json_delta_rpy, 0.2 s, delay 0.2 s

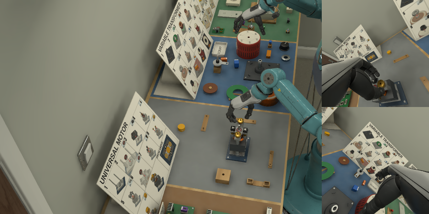R 419 -210 1048, 0 0 -100, 100 0 0, 96, tips 15 -12 123, 21 106 124, 4 106 125. L 391 255 999, 0 0 -100, -92 -38 0, 32, tips 15 -23 124, 24 -70 125, 6 -71 125. Base. Camera 262 1402 2280, 25 -65 -72, -96 -26 -10

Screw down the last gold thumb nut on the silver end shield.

{"left": {"position": {"x": 0.6, "y": 0.3, "z": -0.3}, "rotation": {"roll": -0.2, "pitch": 0.1, "yaw": 0.2}}}
